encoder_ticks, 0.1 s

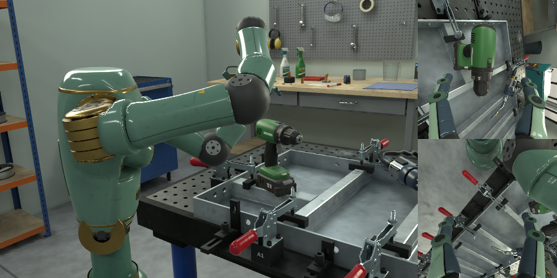R joints 101 13 -66 92 100 -115 -7, 358 17 382, 0 0 -100, 0 100 0, 83, tips 0 -50 96, 0 49 97. L joints 59 -17 16 105 -60 -110 162, 450 269 342, 35 53 -77, 74 34 58, 83, tips 0 49 96, 0 -49 96. Torso joints 430. Camera 190 -896 564, 7 96 -26, 100 -8 -5
3201,2190,1296,3090,3180,737,1967,83,0,-50,96,0,49,97,2717,1859,2236,3244,1365,794,3896,83,0,49,96,0,-49,96,430

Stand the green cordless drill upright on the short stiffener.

done
